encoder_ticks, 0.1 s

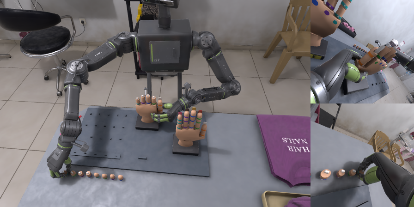R joints 92 42 -109 53 -115 52 -119, 682 -447 23, 6 -5 -100, 82 -57 8, 9, tips 15 35 124, 24 55 123, 6 63 125, -10 43 56, -22 42 51. L joints 27 34 -49 123 37 -26 93, 410 -58 103, -9 -99 -15, -100 9 -1, 22, tips 15 -29 124, 24 -66 125, 6 -66 125, -11 -43 56, -22 -41 51. Torso joints 330. Base. Camera 1028 -11 871, -66 -4 -75, -2 100 -4
3098,2524,809,2651,740,2635,695,9,15,35,124,24,55,123,6,63,125,-10,43,56,-22,42,51,2360,2440,1488,3444,2468,1754,3103,22,15,-29,124,24,-66,125,6,-66,125,-11,-43,56,-22,-41,51,330,0,0,2048

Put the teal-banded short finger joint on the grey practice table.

3096,2523,809,2650,741,2634,696,17,15,30,124,24,60,123,6,68,125,-10,43,56,-21,42,51,2359,2440,1485,3442,2467,1755,3101,7,15,-57,113,21,-48,119,5,-50,119,-11,-43,56,-22,-41,51,329,0,0,2048
